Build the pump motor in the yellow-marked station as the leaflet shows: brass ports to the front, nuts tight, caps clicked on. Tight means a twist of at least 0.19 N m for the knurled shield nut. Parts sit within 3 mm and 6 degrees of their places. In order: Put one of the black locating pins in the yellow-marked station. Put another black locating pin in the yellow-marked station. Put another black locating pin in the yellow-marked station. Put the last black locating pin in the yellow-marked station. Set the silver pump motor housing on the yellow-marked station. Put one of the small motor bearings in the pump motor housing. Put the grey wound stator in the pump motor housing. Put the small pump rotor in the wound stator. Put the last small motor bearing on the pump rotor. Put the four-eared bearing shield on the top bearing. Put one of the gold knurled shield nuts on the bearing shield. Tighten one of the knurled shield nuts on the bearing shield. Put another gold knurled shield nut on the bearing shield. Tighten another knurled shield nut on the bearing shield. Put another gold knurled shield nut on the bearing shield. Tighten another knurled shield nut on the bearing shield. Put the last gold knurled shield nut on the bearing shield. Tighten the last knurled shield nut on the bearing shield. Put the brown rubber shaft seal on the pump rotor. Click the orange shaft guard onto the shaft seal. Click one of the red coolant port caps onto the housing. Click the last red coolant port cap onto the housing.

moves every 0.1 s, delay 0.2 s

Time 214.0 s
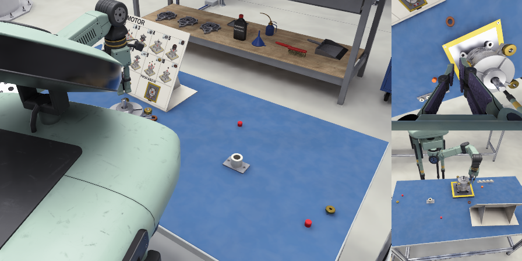C538 R440658508500600500560500420013e394622434

R501500497500454499500
R501500497500453499506e500492494
R500500496500453500500e497500497
R500500496500453500507e498500498
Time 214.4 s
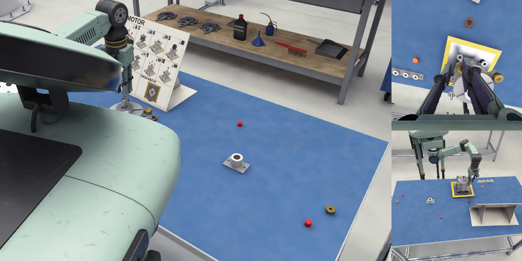C538 R440658506500600500597500474022e394617431

R501500496500455500500e497504500
R500500496500458500505e497503499
R501500496500467499500
R500501497500477499500
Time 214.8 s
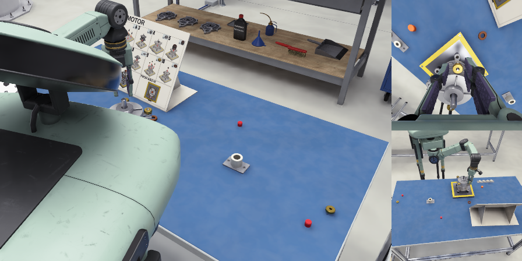C538 R440658505500600500592500538032e393617430

R500504499499488500500
R500508500
R500513500500500500500
R500515500
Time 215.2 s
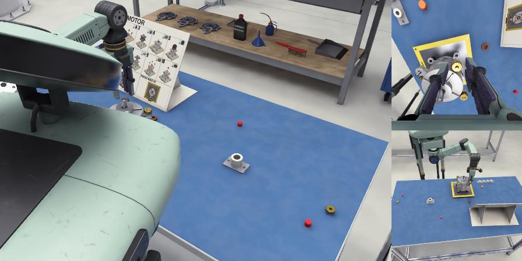C538 R440658504500600500573500569035e393616429

R500511500
hold
R500501500
hold
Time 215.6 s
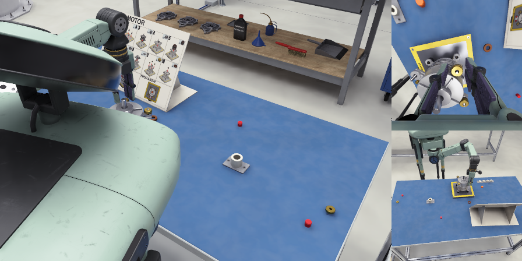C538 R440663504500600500573500569035e391618429

hold
hold
R501500500500500500496
R501500500500500500477
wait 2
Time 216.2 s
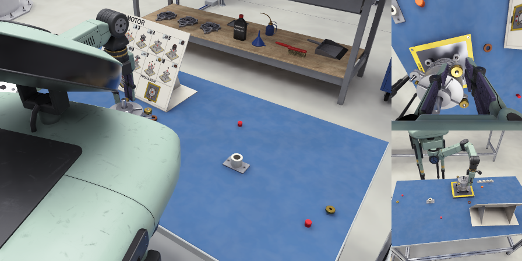C538 R440664504500600500573500569032e391618429

hold
hold
hold
R501500500500501500500
